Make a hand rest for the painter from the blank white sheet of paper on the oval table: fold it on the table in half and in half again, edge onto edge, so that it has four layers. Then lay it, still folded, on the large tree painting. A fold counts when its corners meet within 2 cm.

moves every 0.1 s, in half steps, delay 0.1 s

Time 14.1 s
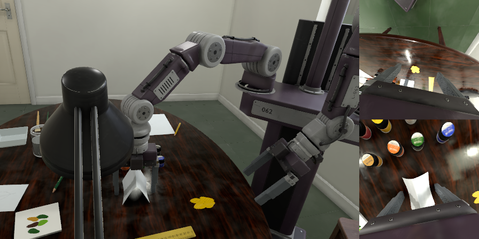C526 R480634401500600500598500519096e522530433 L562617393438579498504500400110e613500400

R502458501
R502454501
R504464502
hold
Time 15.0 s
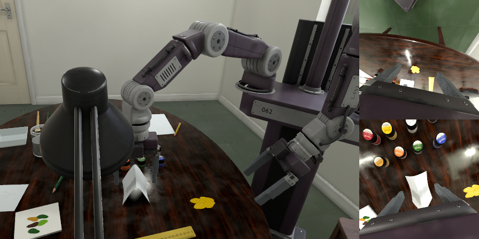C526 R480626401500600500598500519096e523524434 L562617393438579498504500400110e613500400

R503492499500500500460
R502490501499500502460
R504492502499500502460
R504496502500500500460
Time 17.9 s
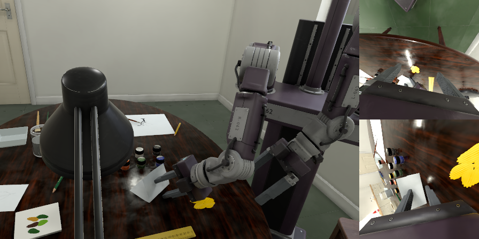C526 R499629401438567542555575463050e554534410 L562617393438579498503500400110e613500400

R515480492
R519482489500500500512
R511486496
R504492500496502498485
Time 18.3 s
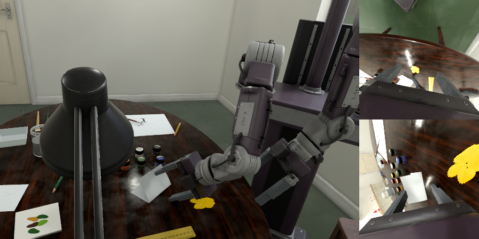C526 R502626399438566542555575463075e556531409 L563617393438579498504501400110e613500400

R505492498479516499500
R509488495461532497470
R511488496449546495500
R508488497444556493485
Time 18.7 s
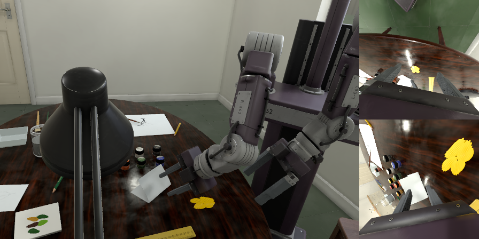C526 R503624398448577536545561435045e553522412 L562617393438579498504500400110e613500400

R507490499443564490500
R505492498444570487485
R503496499448574484500
R502496501452576479493
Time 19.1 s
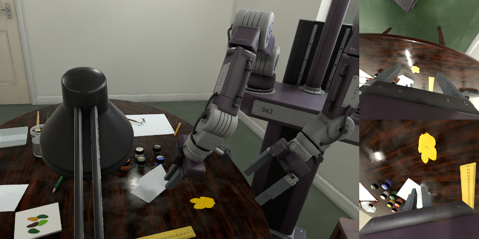C526 R504623397470593521506524403015e546512420 L562617393438579498504500400110e613500400

R501498503458574477500
R496500503465572476500
R495502506472564475500
R496502505480552477500
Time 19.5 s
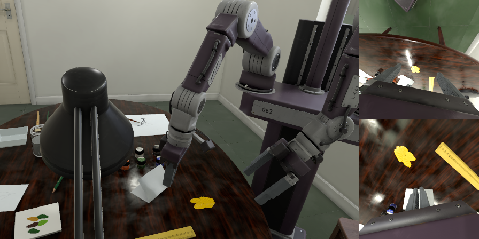C526 R503623398494600505456502410006e536509429 L562617393438579498504500400110e613500400

R496502503489532486500
hold
hold
hold
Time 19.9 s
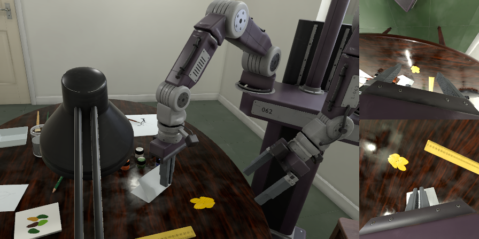C526 R502623398500600500444500417006e533510431 L562617393438579498504500400110e613500400

hold
R496522509
R488546516500502500500
R486550515
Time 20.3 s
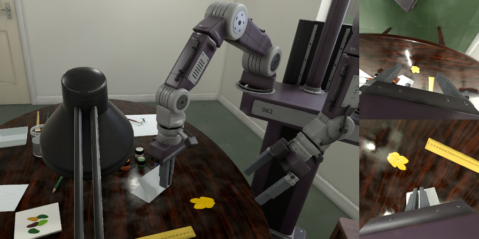C526 R501628400500600501443501418006e531513430 L562617393438579498504500400110e613500400

R489540508
R496528505
R501514503499500502497
R504484502
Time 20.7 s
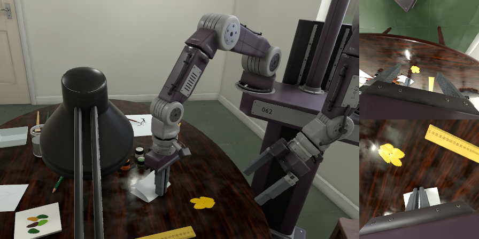C526 R499635401500600500443501418006e529518430 L562617393438579498504500400110e613500400

R507460499500500500536
R505466498
R504490500500500500500
R499514502
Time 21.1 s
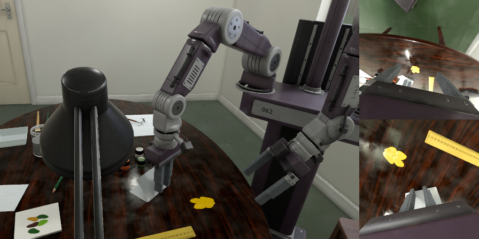C526 R500630401500600500443500418042e530514431 L562617393438579498504500400110e613500400

R498526504
R498526504
R500514500
R503486499
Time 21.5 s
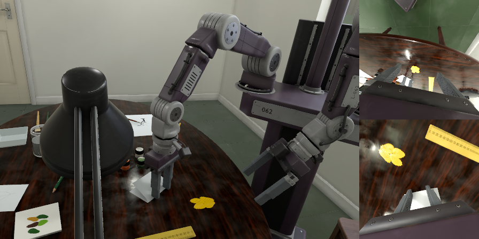C526 R499635401500600500443501418042e529518430 L562617393438579498504500400110e613500400

R507462499500500500537
R507468499
R504490500
R499512502
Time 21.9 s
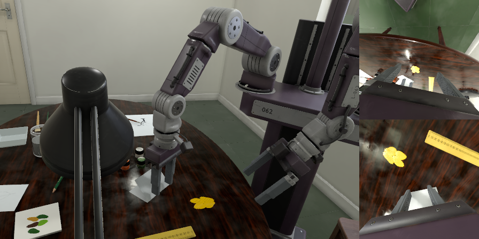C526 R500630401500600500443500418080e530515431 L562617393438579498504500400110e613500400

R498526504
R499526502
R499514502
R502484501
